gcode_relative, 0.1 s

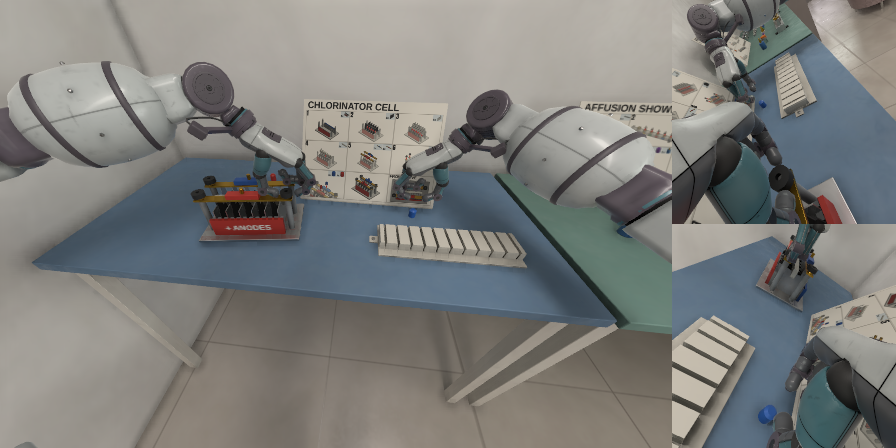R 834 15 56, 1 0 -100, -20 98 0, 17, tips 24 32 134, 25 84 135, 8 54 93. L 646 315 112, 1 0 -100, -43 90 0, 20, tips 24 -29 134, 25 -86 135, 9 -54 90. Camera 256 31 419, 71 28 -65, 37 -93 0

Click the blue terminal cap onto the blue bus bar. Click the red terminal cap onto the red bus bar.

T1 G91 G1 X0.0 Y0.0 Z0.0 A0.0 B0.0 C0.0 S17.1
T2 G91 G1 X0.2 Y-0.5 Z5.5 A0.0 B0.0 C0.0 S18.9
